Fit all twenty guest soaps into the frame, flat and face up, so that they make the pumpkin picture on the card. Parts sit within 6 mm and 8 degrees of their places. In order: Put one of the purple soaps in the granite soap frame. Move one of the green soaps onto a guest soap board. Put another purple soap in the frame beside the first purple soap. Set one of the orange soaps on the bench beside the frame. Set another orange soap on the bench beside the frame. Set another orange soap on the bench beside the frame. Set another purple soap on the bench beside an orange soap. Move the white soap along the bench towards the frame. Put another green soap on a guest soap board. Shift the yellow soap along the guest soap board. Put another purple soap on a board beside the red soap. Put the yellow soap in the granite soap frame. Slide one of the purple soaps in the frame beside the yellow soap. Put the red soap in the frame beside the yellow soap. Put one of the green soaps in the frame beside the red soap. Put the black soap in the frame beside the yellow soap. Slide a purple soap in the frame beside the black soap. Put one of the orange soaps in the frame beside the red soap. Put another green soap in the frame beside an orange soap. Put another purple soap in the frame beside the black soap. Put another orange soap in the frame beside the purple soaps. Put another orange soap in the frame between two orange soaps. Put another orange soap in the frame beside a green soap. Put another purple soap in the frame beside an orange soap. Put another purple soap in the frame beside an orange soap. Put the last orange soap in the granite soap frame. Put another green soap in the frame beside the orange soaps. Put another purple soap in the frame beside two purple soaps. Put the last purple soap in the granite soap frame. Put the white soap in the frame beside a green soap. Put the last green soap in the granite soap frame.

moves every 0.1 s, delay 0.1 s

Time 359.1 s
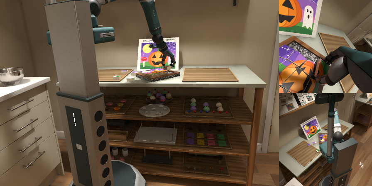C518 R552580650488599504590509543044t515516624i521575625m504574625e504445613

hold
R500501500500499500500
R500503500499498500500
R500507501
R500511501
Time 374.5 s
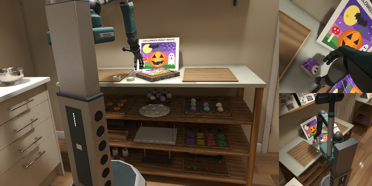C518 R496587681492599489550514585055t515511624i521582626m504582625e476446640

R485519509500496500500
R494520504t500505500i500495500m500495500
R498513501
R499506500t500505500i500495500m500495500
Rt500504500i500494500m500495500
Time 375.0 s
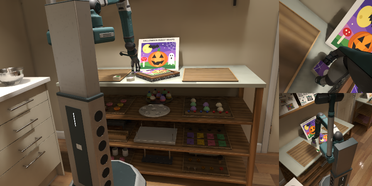C518 R489595685493599488545514588049t516515624i521578626m504578625e474454644

Rt500504500i500494500m500495500
Rt500504500i500494500m500495500
Rt500499500i500499500m500495500
Rt500503499i500497499m500499499
Rt500508499i500495499m500499499
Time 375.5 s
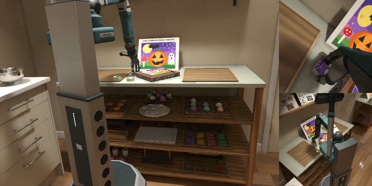C518 R489596685493599488545514588041t516517625i521572626m504572626e474454644

Rt500510499
Ri499495499m500498500
R500499500i499494499m500497499
R500495499
R500488499t501508499
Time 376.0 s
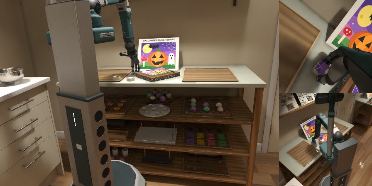C518 R489596685493599488545514588039t515518624i521572626m504573625e474454644

R501475500
R504466500500501500500
R514470498500504501500
R527480495500508501500
R545492492501512501500
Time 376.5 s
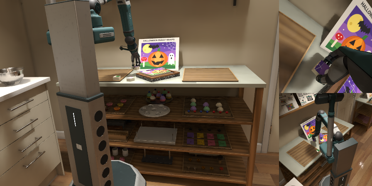C518 R491584685493599489546513588039t515518624i521572626m504573625e473443640

R559499491502516501500
R566501489502518502500
R568500487502517502500
R569500487502516501500
R567501486502516501500
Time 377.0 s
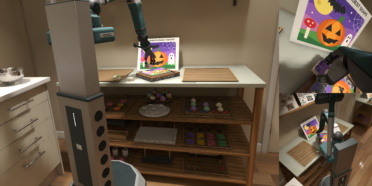C518 R522581679487599495570513570039t515518624i521572626m504573625e488445631

R559500487502514501500
R548499490502511500500
R531499494501506500500
R516499496501503500500
hold
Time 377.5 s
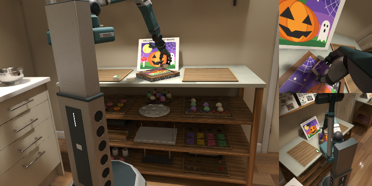C518 R549581674484599501584513553039t515518624i521572626m504573625e499452624

R502499499500500499500
hold
hold
R501501499
R501503499
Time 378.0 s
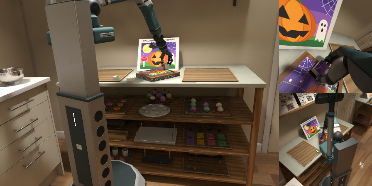C518 R551581674485599501584512552039t515518624i521572626m504573625e500452623

R500507500
R500510500
R501510500
R501508500
R498505500
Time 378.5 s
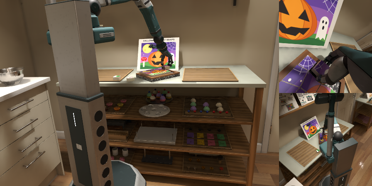C518 R551584674485599501584512552039t515518624i521572626m504573625e500455624

R496502500
R496500501
R496500502500500500500
R497501501500500501500
R499501500499500502500
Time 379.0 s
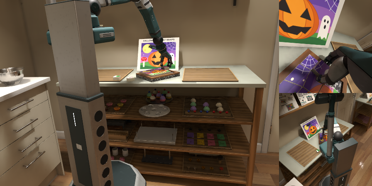C518 R550586674484599502584512553039t515518624i521572626m504573625e500456624

R501502501496500504500
R502504501495500505500t500506499i500495499m500498500
R501504501496500504500t500502500i500498500m500499500
R500503500t500499500i500501500m500501500
Rt500497500i500503500m500503500
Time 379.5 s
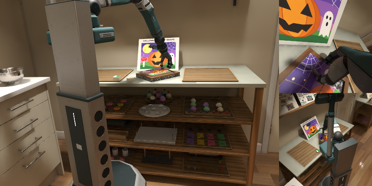C518 R549588674478597496583521552040t515518624i521572626m504573625e500459625

Rt500495500i500505500m500505500
Rt500493500i500511500m500509500
Rt500496500i500511499m500510500
Rt500499500i500509499m500510500
Ri500506499
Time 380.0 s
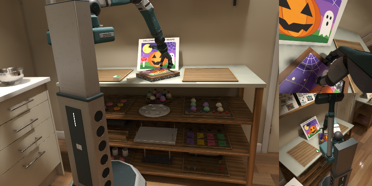C518 R549588674478597496583521552052t515511624i521579626m504578625e501459625

R500500500i500503500m500506501
R500495500i500501500
R500489499i500497501
R498484498i500495501m500498500
R494482496500499499500t500501500i500498501m501500500
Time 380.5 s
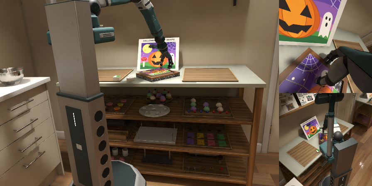C518 R549586674478597496583521552060t515511624i521587625m504587625e500457624

R481488488500498499500t500506500i500497500m500498500
R467495478500498499500t500501500i500499500
R452499469501497499500t500505500i500496500m500497500
R442500463501496498500t500497500i500500499
R438500461501495498500i500501500m500498500
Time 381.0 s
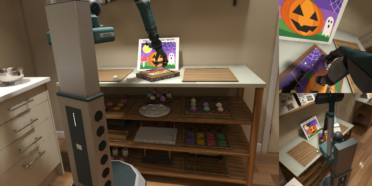C518 R536580665480598496582519555053t515515624i521582626m504584625e496444623

R437500461501495498500t500496500
R436502461500494499500
R436505463500493499500
R442511467501493499500
R450515473501494499500
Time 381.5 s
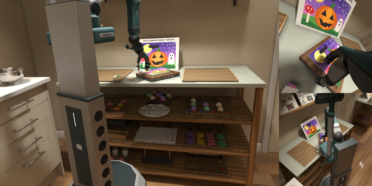C518 R501581644485599496576514563056t515512624i521583626m504583625e490437625

R466513482500496500500
R482508491500498500500
R492504496
hold
hold
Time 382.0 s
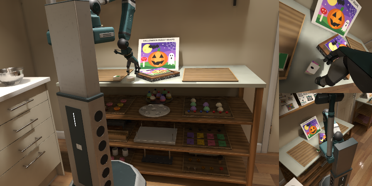C518 R486586635487599497572512569056t515512624i521583626m504582625e488445631

hold
hold
R497501503500498500500
R493502506500497500500
R490507509500495500500
R489514510499494500500
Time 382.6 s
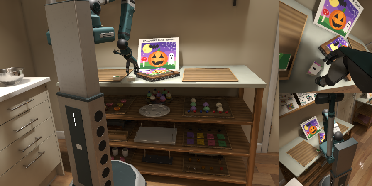C518 R484587637487599496570512571056t515512624i521583626m504582625e487445632

R493519507
R497520504500499500500t500505500i500496500m500495500
R499514501
R500506500t500505500i500495500m500495500
Rt500504500i500495500m500495500
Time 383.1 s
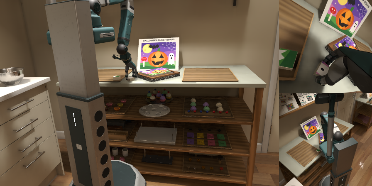C518 R481595640487599495566513574050t515515625i521580626m504579626e485454637

Rt500504500i500494500m500495500
Rt500504500i500494500m500495500
Rt500499500i500494500m500499500
Rt500503499i500498499m500499499
Rt500508499i500497499m500498499
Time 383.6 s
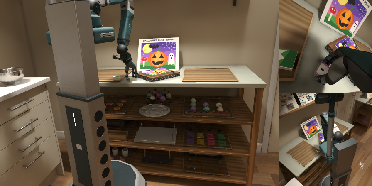C518 R481595640487599495566513574041t515517625i521572626m504574626e486455637

Rt501511498i500496499
Rt501509499m500497499
Ri500494499
R500495500
R500487500
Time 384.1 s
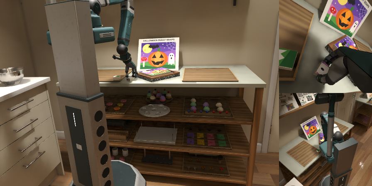C518 R481595640487599495566513574039t515519624i521573625m504573625e486455637

R501475500
R504467501500501500500
R515472505500503500500
R527483509500505500500
R542492516500507500500
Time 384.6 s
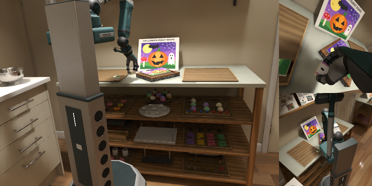C518 R486582641487599496568512572039t515519624i521573625m504573625e484441632

R555497521500508500500
R562500522500508499500
R565501522500507499500
R566500522500507499500
R566499522500506499500
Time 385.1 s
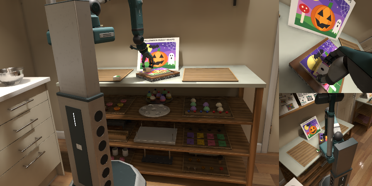C518 R513581651487599497577512562039t515519624i521573625m504573625e492439624

R566499522500505499500
R564500521500504499500
R557500518500503498500
R547499514501503498500
R529498509
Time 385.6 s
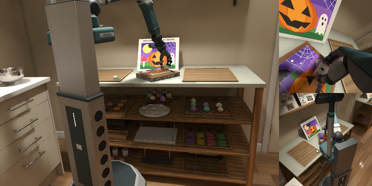C518 R548581662487599497583512555039t515519624i521573625m504573625e501448620

R515498504
hold
hold
hold
R500501500
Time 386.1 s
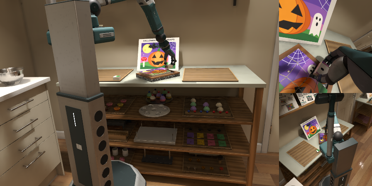C518 R556581665488599498584511554039t515519624i521573625m504573625e503451619

R499503500
R499506500
R500509500
R500510499
R500509499
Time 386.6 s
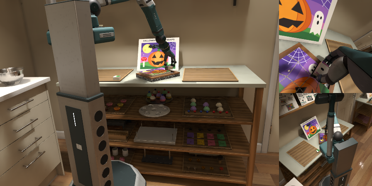C518 R556584665489599498584511554039t515519624i521573625m504573625e503453619

R499505500
R497502500
R496501500
R497500500
R498501500499500501500
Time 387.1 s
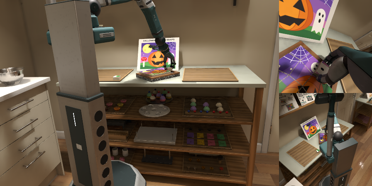C518 R555586665488599498584511554039t515519624i521573625m504573625e503455620

R500502500498500503500
R502503501495500506500
R504504502494500508500t500506499i500496499m500498500
R503504502495500506500t500502500i500499500m500499500
R501502501t500499500i500501500m500501500
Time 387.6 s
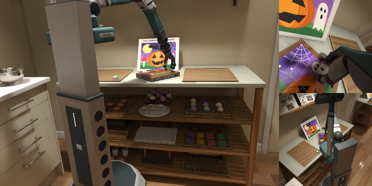C518 R555588665479597491582522553039t515519624i521573625m504573625e504458620

R499501500500500500500t500497500i500503500m500503500
Rt500495500i500506500m500505500
Rt500493500i500510500m500507500
Rt500495500i500511500m500508500
Rt500498500i500510500m500508500
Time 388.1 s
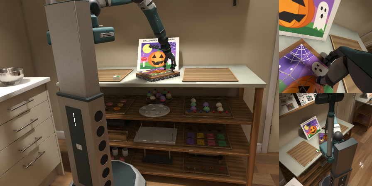C518 R555588665479597491582523553051t515512624i521578625m504578625e504459621

Ri500508500
R500501500i500507500m500505501
R500497500
R500492500
R499485499i500498500m500499500
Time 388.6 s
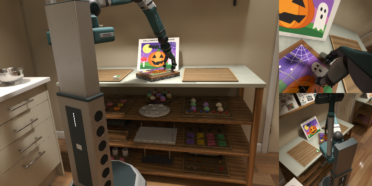C518 R555587665479597491582523553060t515511624i521587625m504585625e504458621

R496481499500499500500i500495500m500497500
R484487497500497499500t500505500i500497501m500499500
R469494494500496499500t500501500i500497500m500498500
R452498490500493499500t500504500i500498500
R438498488500490498500t500498500m500498500
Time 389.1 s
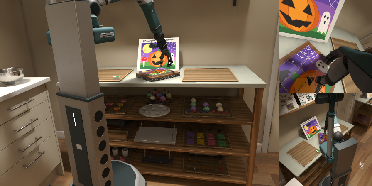C518 R545581663481598490580522557054t515514624i521583625m504583626e500449620

R432499488500489498500
R431500489500488498500
R432501488500487498500
R432501487500486498500
R430502487500484498500
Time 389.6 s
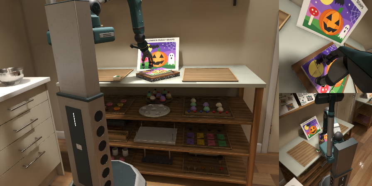C518 R510580656488598487566517573054t515512624i521582625m504582626e489438626

R429502487500483498500
R429502488500482498500
R432503490500481498500
R439503492501482499500
R448502493501484499500
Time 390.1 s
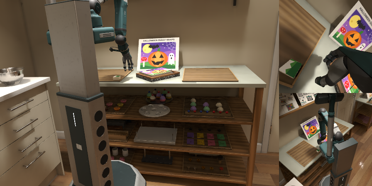C518 R474581650498599485538514591055t515512624i521582625m504582626e473437637

R465501496500489500500
R481501498500495500500
R492501500500498501500
hold
hold
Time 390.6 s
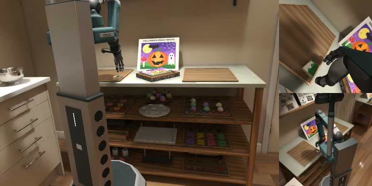C518 R461582648501599486525514596055t515512624i521582625m504582626e462439642

R499500500500500500500
hold
R497501500500499500500
R494502501500498500500
R489506502500496500500
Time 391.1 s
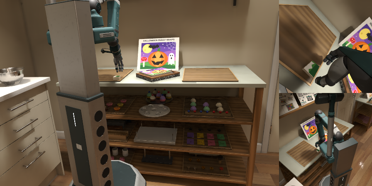C518 R460582648501599486524514596055t515512624i521582625m504582626e462439643

R486511502500495500500
R489516501500496500500
R494519500
R497519499
R499516500t500505500i500495500m500495500
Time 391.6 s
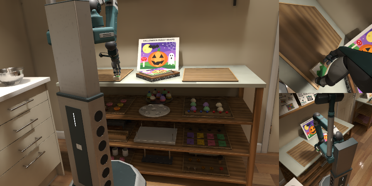C518 R455590649502599486518514597055t515512624i521582625m504582626e458446647

R500510500
R500504500i500495500m500495500
Rt500504500i500495500m500495500
Rt500504500i500495500m500495500
R500500500t500504500i500495500m500495500
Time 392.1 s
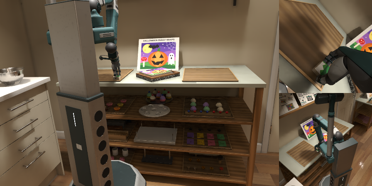C518 R455593649502599486518514597042t515518625i521575625m504575626e458452649

Rt500500499i500499500m500499500
Rt500505499i500498499m500499499
Rt500509499i500496499m500498499
hold
Ri500495499m500497499
R500499500m500496499
R500493499
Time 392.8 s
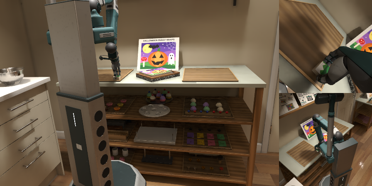C518 R455593649502599486518514597039t515519624i521573625m504573625e458452649

R500485499t501508499
R502475499
R507468500500502500500
R522476503500508500500
R539489505500514501500
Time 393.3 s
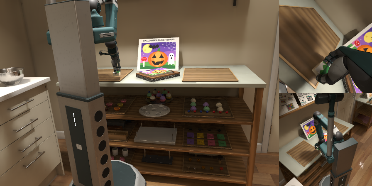C518 R456583649502599486520513597039t515519624i521573625m504573625e458441645

R556497506500519501500
R569499506501521501500
R575500505501521500500
R578500504501520500500
R578499503501519500500
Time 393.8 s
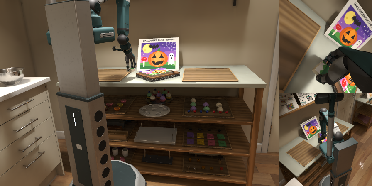C518 R486581652495599488551513585039t515519624i521573625m504573625e478436633

R577498503501517500500
R577497503501515500500
R577497504501514500500
R576498505501513500500
R575499505501511500500
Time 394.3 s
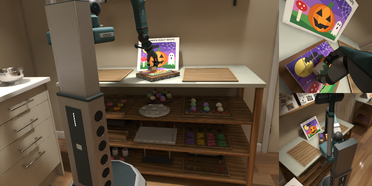C518 R523580654491599491573513567039t515519624i521573625m504573625e495439621

R568501504501509499500
R559502503501508499500
R540501501501505499500
R521500500501502499500
R508500499
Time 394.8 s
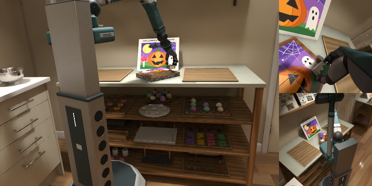C518 R558580656488599495584513553039t515519624i521573625m504573625e505449615

hold
R500500499500500500500
hold
R500500500
hold
R500502500
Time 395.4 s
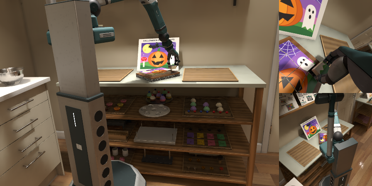C518 R561580656489599495585512552039t515519624i521573625m504573625e505450614

R500504500500499499500
R500508500
R499511500
R500511500
R500509500
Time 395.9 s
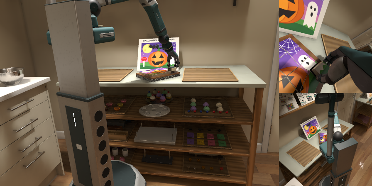C518 R561583656490599495584512553039t515519624i521573625m504573625e506453615

R499505500
R498502501
R497501501
R497501501
R498501501499500501500
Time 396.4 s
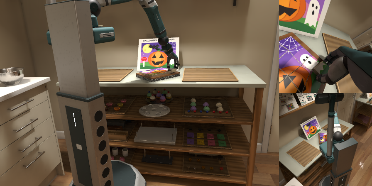C518 R561586656490599495584511553039t515519624i521573625m504573625e506455616

R500501500498500502500
R502502500497500504500
R503504500496500506500t500506499i500497500m500498500
R502504500497500504500t500502500i500499500m500499500
R500502501t500499500i500501500m500501500
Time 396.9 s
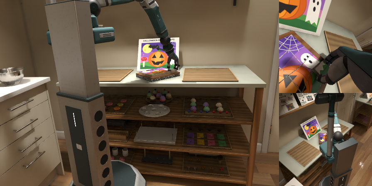C518 R561588656483598490583520552039t515519624i521573625m504573626e507457616

Rt500497500i500503500m500503500
R500501500t500495500i500505500m500505500
Rt500493500i500507500m500507500
Ri500505500
R500501500t500498500i500505500m500505500
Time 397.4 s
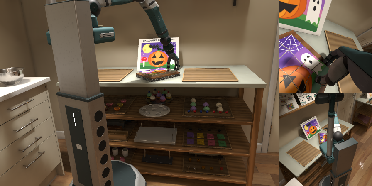C518 R561588656483598490583520552048t515514625i521577625m504577625e507458616

Ri500504500m500504500
R500500500t500501500
R500496500m500503500
R500488500i500503501
R498469498i500500501m500499500
R492453494t500494500i500505500m500505500
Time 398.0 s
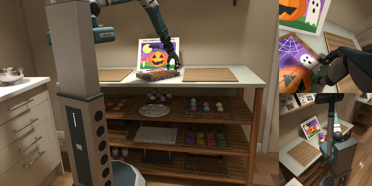C518 R561584656483598490583520552056t515512625i521583626m504583625e506455616

R478448487500499499500t500482500i500516500m500517500
R464452480501498498500t500478499i500522498m500523500
R455467475501498497500t500482498i500516498
R454485473501498497500
R466496480501498498500
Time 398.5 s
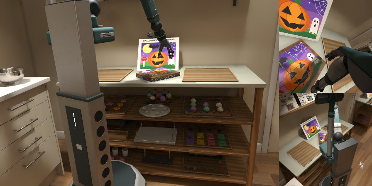C518 R544561647488599492582515555096t515489623i521605624m504605625e496429610

R481500489
R492501496
hold
hold
hold
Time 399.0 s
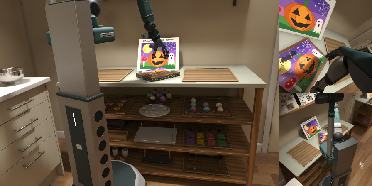C518 R537561643489599492582513556096t515488623i521606624m504606625e493424608

hold
hold
hold
hold
hold
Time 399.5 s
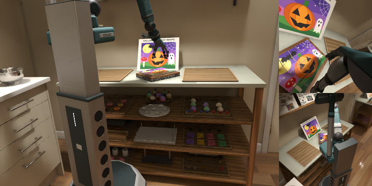C518 R537561643489599492582514556096t515488623i521606624m504606625e493424608

done
